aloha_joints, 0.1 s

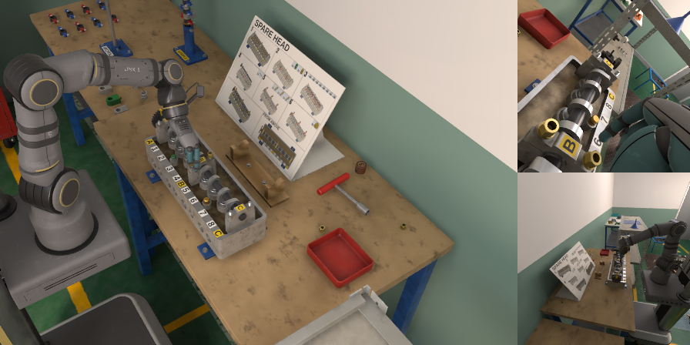R joints -35 2 -26 117 -35 78 121, 381 -55 164, 0 0 -100, -18 -98 0, 29, tips 13 10 105, 13 68 106, 5 36 61. Torso joints 485. Base. Camera -20 -934 1101, 39 58 -72, 84 -55 2
[-0.603, 0.026, -0.456, 2.034, -0.610, 1.362, 2.112, 0.36, 0.013, 0.010, 0.105, 0.013, 0.068, 0.106, 0.005, 0.036, 0.061, 0.485, 0.000, 0.000, 0.000]

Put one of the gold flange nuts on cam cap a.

[-0.603, 0.025, -0.456, 2.029, -0.610, 1.367, 2.109, 0.37, 0.013, 0.010, 0.105, 0.013, 0.068, 0.106, 0.005, 0.036, 0.063, 0.485, 0.000, 0.000, 0.000]
